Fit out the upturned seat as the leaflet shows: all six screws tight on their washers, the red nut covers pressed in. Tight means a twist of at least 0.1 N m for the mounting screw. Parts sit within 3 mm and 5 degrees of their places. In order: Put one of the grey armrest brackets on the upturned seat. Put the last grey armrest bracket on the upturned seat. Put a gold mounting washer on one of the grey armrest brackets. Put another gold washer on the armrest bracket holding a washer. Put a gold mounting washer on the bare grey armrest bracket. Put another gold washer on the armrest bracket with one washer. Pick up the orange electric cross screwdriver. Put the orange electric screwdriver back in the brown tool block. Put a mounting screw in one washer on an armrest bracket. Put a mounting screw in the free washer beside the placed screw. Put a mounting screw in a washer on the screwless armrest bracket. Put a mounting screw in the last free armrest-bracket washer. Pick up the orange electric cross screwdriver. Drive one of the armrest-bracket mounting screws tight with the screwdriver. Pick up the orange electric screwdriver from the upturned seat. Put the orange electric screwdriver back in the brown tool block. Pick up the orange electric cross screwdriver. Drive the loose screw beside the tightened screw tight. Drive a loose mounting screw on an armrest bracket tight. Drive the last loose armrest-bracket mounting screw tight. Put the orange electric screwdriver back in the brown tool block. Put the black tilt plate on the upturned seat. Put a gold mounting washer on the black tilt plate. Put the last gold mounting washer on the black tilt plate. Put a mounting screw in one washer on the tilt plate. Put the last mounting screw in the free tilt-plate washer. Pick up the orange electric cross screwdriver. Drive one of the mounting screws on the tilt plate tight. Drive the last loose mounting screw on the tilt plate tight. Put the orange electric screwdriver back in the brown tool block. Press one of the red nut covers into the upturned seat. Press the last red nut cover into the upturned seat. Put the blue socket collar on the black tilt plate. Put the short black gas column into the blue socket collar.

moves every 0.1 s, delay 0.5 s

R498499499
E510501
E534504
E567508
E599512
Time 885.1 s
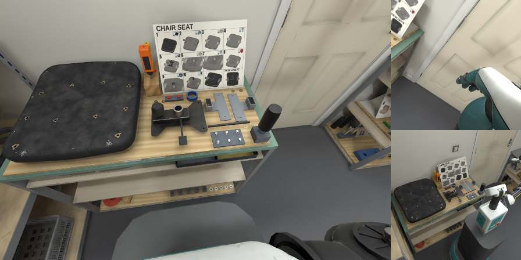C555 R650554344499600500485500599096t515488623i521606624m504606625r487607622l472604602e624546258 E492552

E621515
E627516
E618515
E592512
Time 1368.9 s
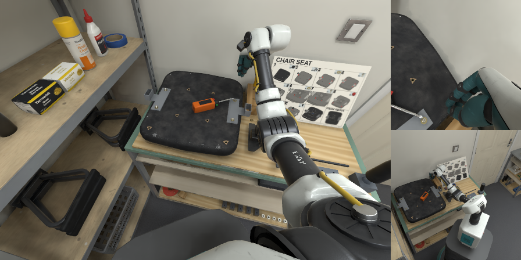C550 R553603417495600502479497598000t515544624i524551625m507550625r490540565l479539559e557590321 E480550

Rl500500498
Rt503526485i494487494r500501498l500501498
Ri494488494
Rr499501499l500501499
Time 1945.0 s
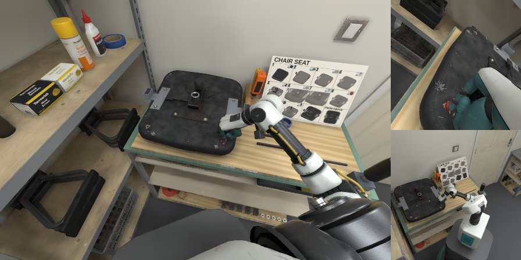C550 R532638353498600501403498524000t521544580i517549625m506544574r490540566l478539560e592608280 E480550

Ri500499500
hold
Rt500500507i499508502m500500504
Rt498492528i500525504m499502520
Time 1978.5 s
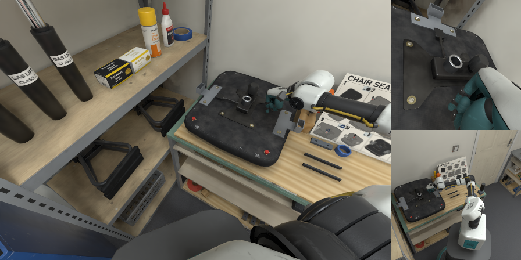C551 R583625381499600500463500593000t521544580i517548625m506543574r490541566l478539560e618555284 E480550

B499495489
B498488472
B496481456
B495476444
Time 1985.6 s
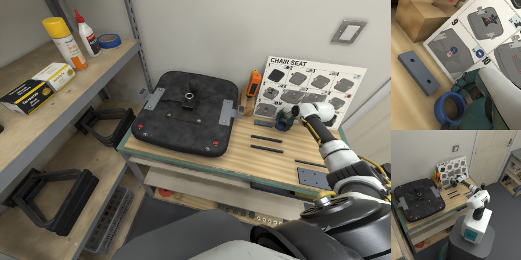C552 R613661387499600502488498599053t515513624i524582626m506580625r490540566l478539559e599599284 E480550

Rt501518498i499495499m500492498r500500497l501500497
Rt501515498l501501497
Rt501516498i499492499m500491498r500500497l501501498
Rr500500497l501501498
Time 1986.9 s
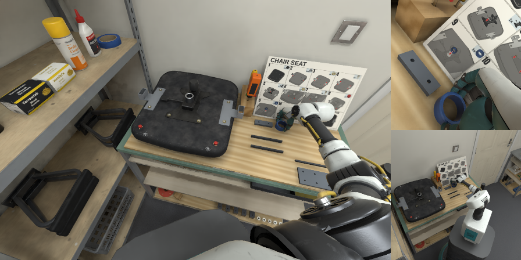C552 R613661387499600502488498599048t515514624i524578626m506578625r490540559l479540553e599599284 E480550

R475459496r500501499
R466466497500499501500
R460471498
R456475499500498500500r499501499
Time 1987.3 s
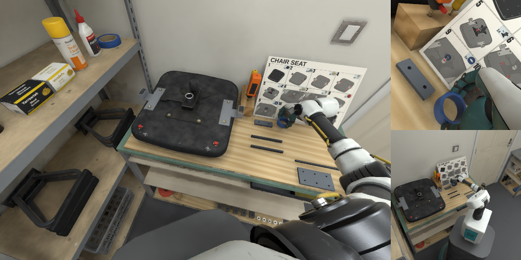C552 R613652386500600503490497599048t515514624i524578626m506578625r490541557l478542551e604595282 E480550

R455477500500497500500
R455479501500497500500
R455480502500496500500
R454482503500495500500
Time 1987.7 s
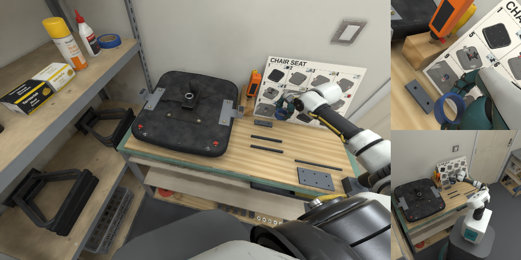C552 R602637385499600503490497599048t515514624i524578626m506578625r490542556l478542551e611583279 E480550

R453484503500493500500
R452487504500491500500
R451490504500489500500
R451492506500488500500
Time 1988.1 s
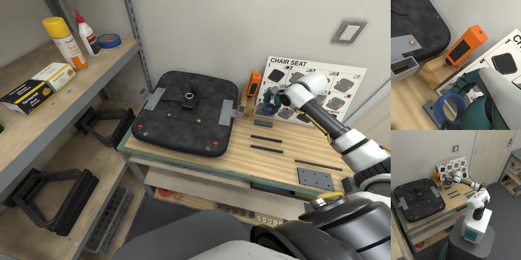C552 R584628386499600503487497599048t515514624i524578626m506578625r490543556l478542550e608588281 E480550

R451494508500487500500
R452495509500486500500
R453496509500486500500
R453495509500486500500
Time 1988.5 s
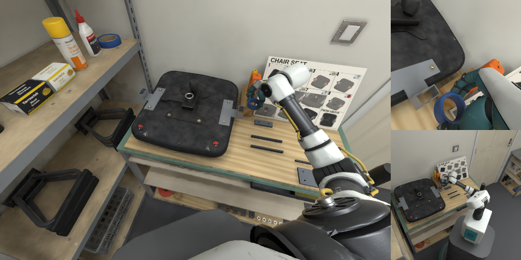C552 R565623387499600503476497597048t515514624i524578626m506578625r490543556l478542550e593602289 E480550

R452494509500486500500
R452495509500486500500
R454496510500485500500
R454497513501484500500
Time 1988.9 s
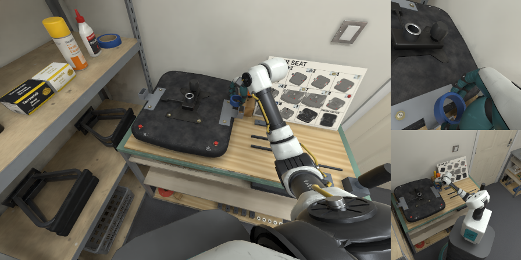C552 R546621391498600502458497591048t515514624i524578626m506578625r490543556l478542550e573610298 E480550

R454496516501484500500
R455497517501483500500
R455498518501483500500
R460501516501484500500
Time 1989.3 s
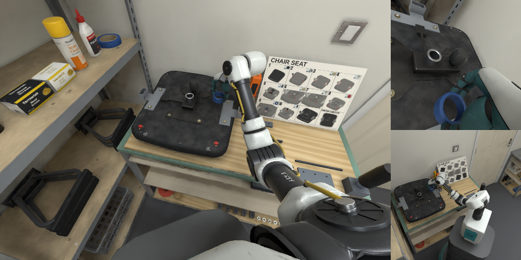C552 R526620395498600501441498581048t515514624i524578626m506578625r490543556l478542550e553610306 E480550

R468502512500487500500
R479504507500490500500
R489506502501493500500
R496505499501496500500
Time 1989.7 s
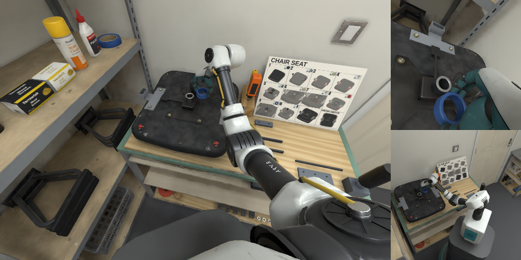C552 R508619402498600501423498564048t515514624i524578626m506578625r490543556l478542550e537603313 E480550

hold
R499498499
hold
hold
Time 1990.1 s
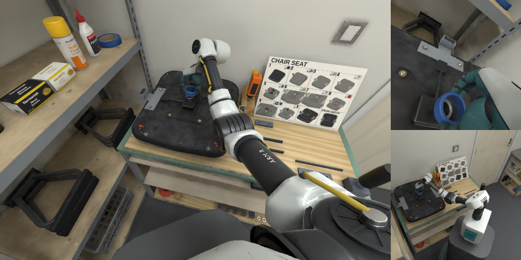C552 R496621407498600500413498550048t515514624i524578626m506578625r490543556l478542550e528591319 E480550

R499499499
R498500499
R498502500
R498503500
R498503500
hold
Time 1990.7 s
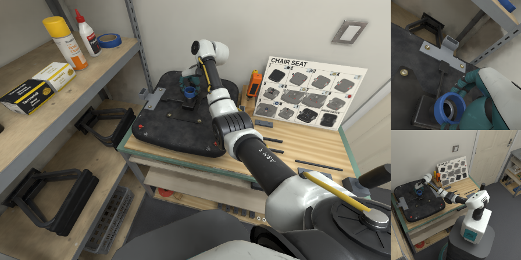C552 R496623407498600501412498548048t515514624i524578626m506578625r490543556l478542550e527590320 E480550

R499499499
hold
hold
hold
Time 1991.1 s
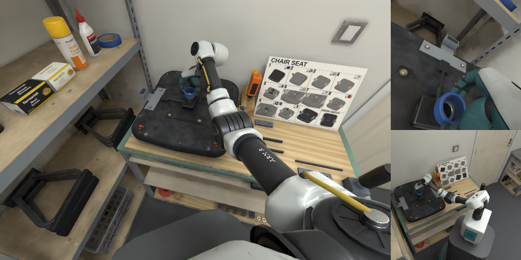C552 R495624408498600501412498548048t515514624i524578626m506578625r490543556l478542550e527590320 E480550

R500499498
R501501498
R501502498
R500502498t500516498
R499502498
R499503498
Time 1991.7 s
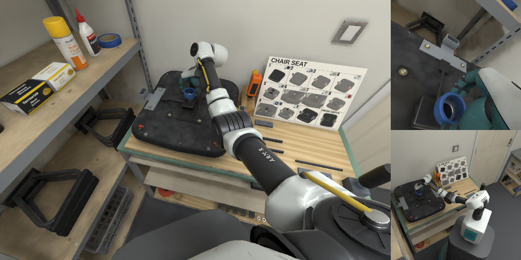C552 R495625408498600501412498548048t515514624i524578626m506578625r490543556l478542550e526590320 E480550

R499504498
R500504498
R500504498
R500504499
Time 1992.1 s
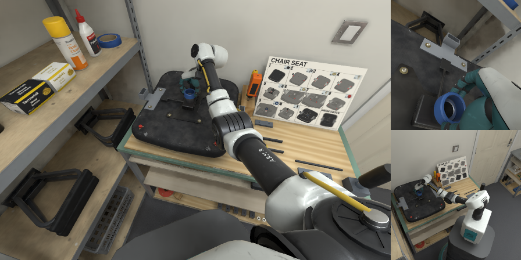C552 R495626408498600501412498548045t515516624i524576625m507577625r489543555l478542550e527590320 E480550

R499504499
R499504499
R500505499
R500505499
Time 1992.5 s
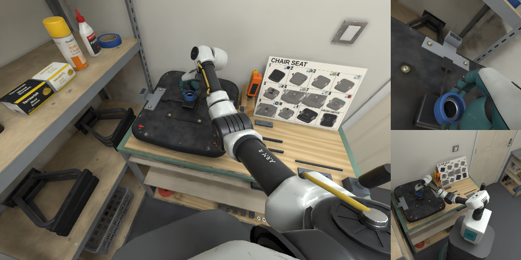C552 R495629408498600501412498548045t515516624i524577625m507577625r489543555l478542550e527591319 E480550

R500504499
R499503499
R500502498
R500502498
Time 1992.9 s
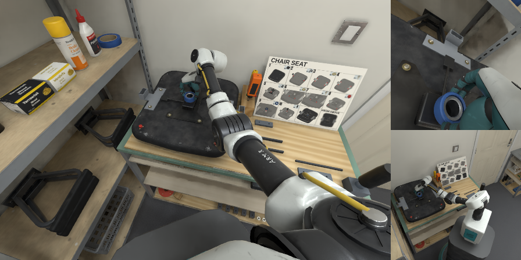C552 R495631408498600501412498548045t515516624i524577625m507577625r489543555l478542550e527591319 E480550

R499498499t500515498i499493499m500491499
Ri499493499
R500497499t500515497
R500498499
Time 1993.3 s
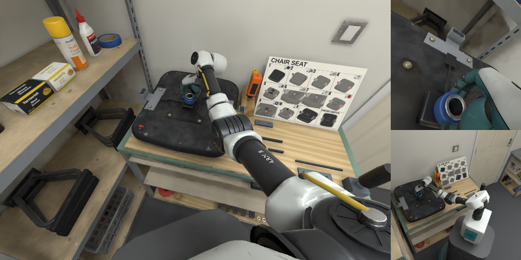C552 R495633408498600501412498548045t515516624i524576625m507576625r490543556l478542551e527592319 E480550

hold
Rt499516497i499493499m499490497
hold
hold
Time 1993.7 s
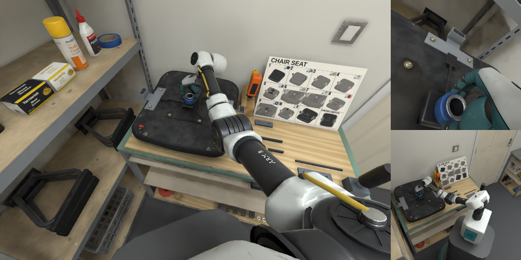C552 R495633408498600501412498548042t516518625i524574625m507575626r489543556l478542550e527592319 E480550

hold
R500500499
hold
R500501499
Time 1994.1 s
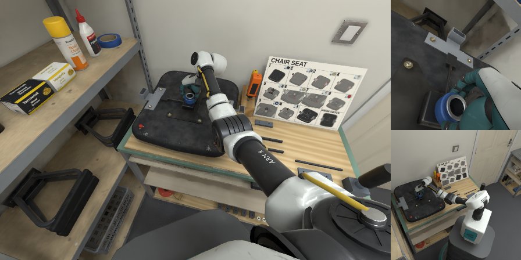C552 R495633408498600501412498548042t516518624i524574625m506575626r490543556l478542550e527592319 E480550

R500502499
R500502499
R500502499
hold
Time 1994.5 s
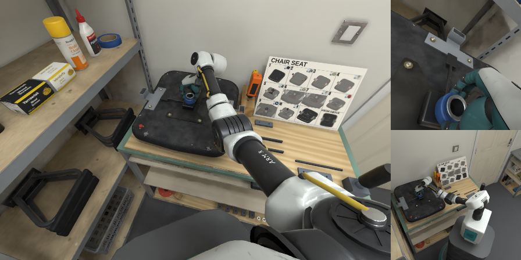C552 R495633408498600501412497548041t516518624i524573625m506575625r489543555l478542550e527592319 E480550

hold
hold
R500500499
hold
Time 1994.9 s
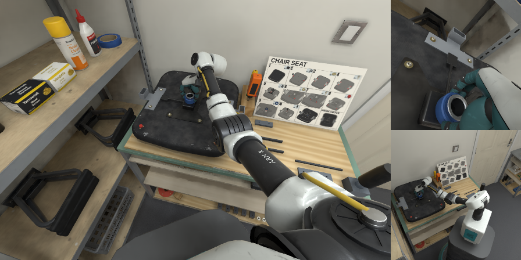C552 R495634408498600501412497548041t516518624i524573625m506575625r489543555l478542550e527592319 E480550

R500499498
R500497498
R499496498
R499495499
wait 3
Rt501522496i499490498m500488497r500500501l500500501
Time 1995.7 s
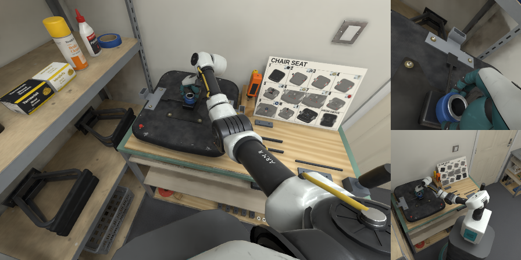C552 R495634408498600501412498548041t516518624i524573625m506575625r489543556l478542550e527592319 E480550

R500499499t502532491i499485496m500483494
R500500499
R500501499t502533490m500482494
Rr500500499
